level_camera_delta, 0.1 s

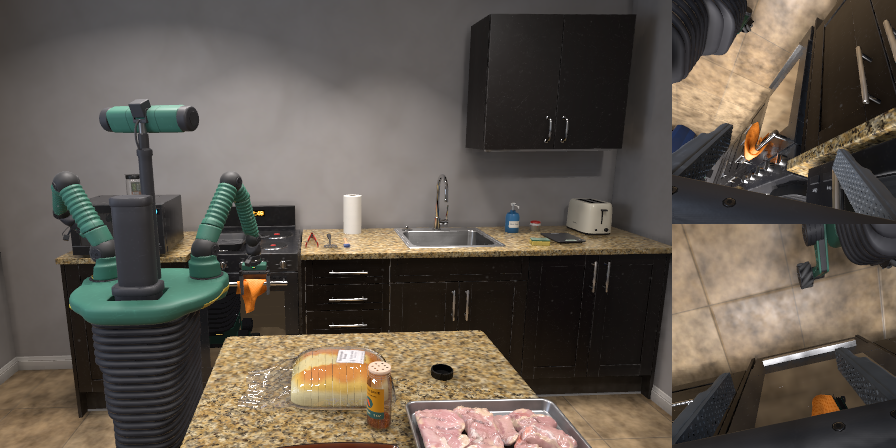R -387 759 2175, -1 100 5, -100 -1 -5, 110. L -1063 547 2192, 65 72 25, -36 0 93, 110. Base. Camera 1544, 0 20 98, 100 1 0

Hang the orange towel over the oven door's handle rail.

R505492490495500499500 L500500500 B500500500
